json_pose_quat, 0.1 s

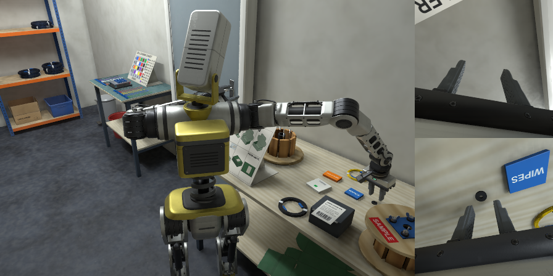R -60 -720 842, 9 -23 -97, 93 36 0, 34. L 406 -205 1170, 50 -86 0, 71 41 57, 62. Base. Camera -932 86 1620, 88 -11 -46, -13 -99 -2
{"right": {"position": [-0.060, -0.720, 0.842], "rotation": [0.103, 0.562, 0.818, -0.067], "gripper": 0.034}, "left": {"position": [0.406, -0.205, 1.170], "rotation": [0.691, 0.520, 0.478, -0.153], "gripper": 0.062}, "base": [0.000, 0.000, 0.000]}

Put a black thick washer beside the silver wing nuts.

{"right": {"position": [-0.060, -0.720, 0.831], "rotation": [0.102, 0.565, 0.816, -0.068], "gripper": 0.043}}
